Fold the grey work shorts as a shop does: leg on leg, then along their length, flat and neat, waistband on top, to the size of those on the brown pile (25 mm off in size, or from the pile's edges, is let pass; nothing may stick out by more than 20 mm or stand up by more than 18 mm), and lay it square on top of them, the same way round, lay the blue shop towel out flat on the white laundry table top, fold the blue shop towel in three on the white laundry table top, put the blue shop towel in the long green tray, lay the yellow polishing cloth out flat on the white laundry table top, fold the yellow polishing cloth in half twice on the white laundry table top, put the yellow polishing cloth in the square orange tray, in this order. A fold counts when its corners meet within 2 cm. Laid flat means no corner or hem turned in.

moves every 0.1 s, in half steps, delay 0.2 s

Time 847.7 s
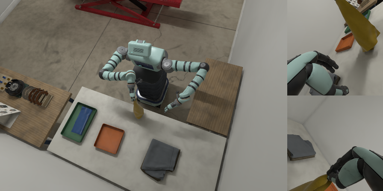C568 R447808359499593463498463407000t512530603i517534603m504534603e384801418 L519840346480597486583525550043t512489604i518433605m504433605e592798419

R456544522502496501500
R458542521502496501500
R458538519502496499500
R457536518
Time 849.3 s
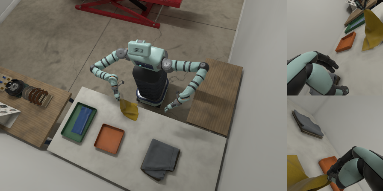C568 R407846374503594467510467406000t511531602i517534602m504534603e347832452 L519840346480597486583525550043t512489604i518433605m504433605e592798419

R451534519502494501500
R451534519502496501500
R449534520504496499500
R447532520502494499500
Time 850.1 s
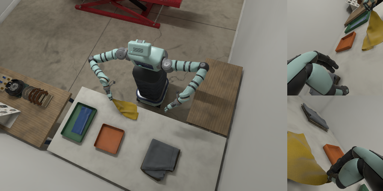C568 R384862383505595471519470406000t511531602i517534602m504534603e340834477 L519840346480597486583525550043t512489604i518433605m504433605e592798419

R460518515
R472510512502498499500
R485502506
hold
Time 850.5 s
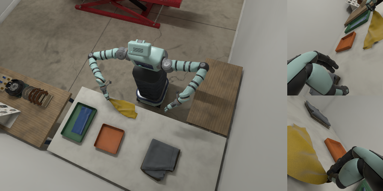C568 R375867386506596472522472407000t511531602i517534602m504534603e339831486 L519840346480597486583525550043t512489604i518433605m504433605e592798419

hold
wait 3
R502498501
R504498501
hold
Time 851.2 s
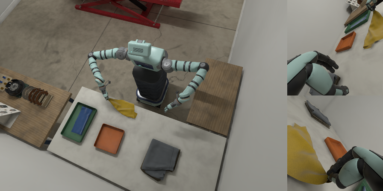C568 R374868386506596473522472407000t511531602i517534602m504534603e339830487 L519840346480597486583525550043t512489604i518433605m504433605e592798419

hold
hold
L484508510499500502500t500498500i500501500
L466522521497502505500t501490499i499506499m500503499
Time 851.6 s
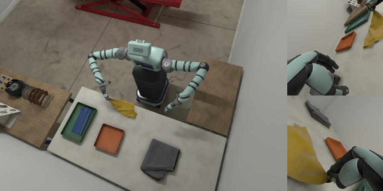C568 R374868386506596473522472407000t511531602i517534602m504534603e339830486 L519840346480597486583525550043t512489604i518433605m504433605e592798419

L454534529494504508500t500497501i500502500m500502500
L447542535493504512500t500494500i500504500m500503500
L442544540493504512500t501485497i500510498m500506499
L441544542494504510500t500502500i500501500m500501500
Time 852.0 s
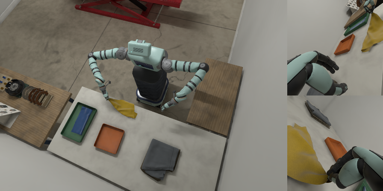C568 R374868386506596473522472407000t511531602i517534602m504534603e339830486 L511846351475595484582530548035t513483604i518436605m504435605e592798418

L453532535496504509500i500497501
L467518525496502507500m500498501
L472514520497502505500
L474516519497502505500i500499500
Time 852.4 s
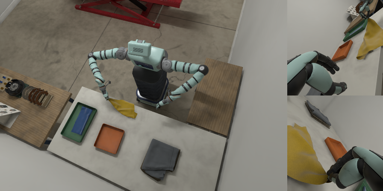C568 R374868386506596473522472407000t511531602i517534602m504534603e339830486 L499855358467593481581538545033t513483604i518438605m504437605e590799414

L474516519497502505500
L472516520497502505500
L470518518495500505500
L470518518495500505500
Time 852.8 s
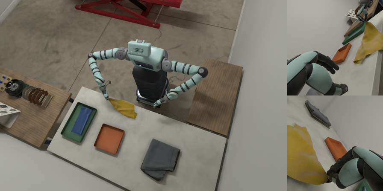C568 R374868386506596473522472407000t511531602i517534602m504534603e339830486 L493859362464591480581541542036t513485604i518436606m504436605e589801410

L470516518498502507500
L461524523496502507500
L446538529494504510500
L437542535493504512500e477584446
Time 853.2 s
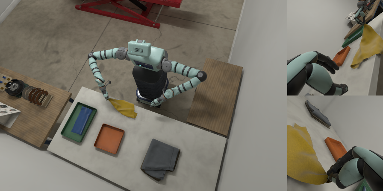C568 R374868386506596473522472407000t511531602i517534602m504534603e339830486 L486864366459589478579546541036t513485604i518436606m504436605e588806404

L436538540493504512500
L437534543493504512500
L437536543495504514500
L438538545495504514500
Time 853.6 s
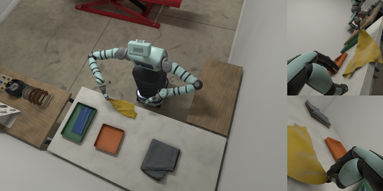C568 R374868386506596473522472407000t511531602i517534602m504534603e339830486 L472873374451584475576555536036t513485604i518436606m504436605e582824393

L439538549493504512500e451600486
L439536551493504512500
L437536552495504512500
L447532541497504511500
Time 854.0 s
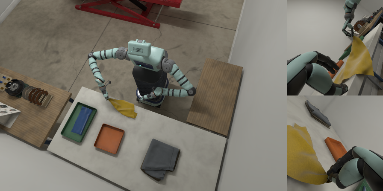C568 R374868386506596473522472407000t511531602i517534602m504534603e339830486 L457882384442577473571564531036t513485604i518436606m504436605e573847388

L462520527496504509500e465552507
L481510515
hold
L501498502
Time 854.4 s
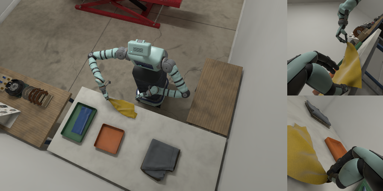C568 R374868386506596473522472407000t511531602i517534602m504534603e339830486 L447888392436572473566570527036t513485604i518436606m504436605e562864390

hold
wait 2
L504496499
hold
L504498501
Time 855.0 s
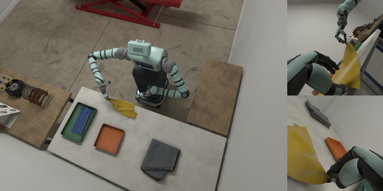C568 R374868386506596473522472407000t511531602i517534602m504534603e339830486 L446888392436572473566570527036t513485604i518436606m504436605e562866390

hold
hold
R496496493498498501500
R492494484498496501500
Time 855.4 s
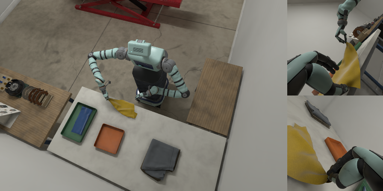C568 R374868386506596473522472407000t511531602i517534602m504534603e339830486 L447888392436572473566570527036t513485604i518436606m504436605e562865391

R487496473500496500500
R480498464500494500500
R478500462500494500500
R478500464500494500500
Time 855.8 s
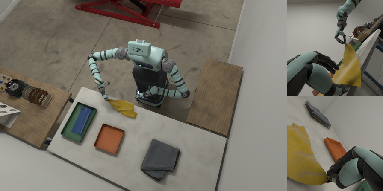C568 R372868382507596473524472407000t511531602i517534602m504534603e340832483 L447888392436572473566570527036t513485604i518436606m504436605e562865391

R477496467498494501500
R478494471498494501500
R474496472501494502500
R472494472501494502500
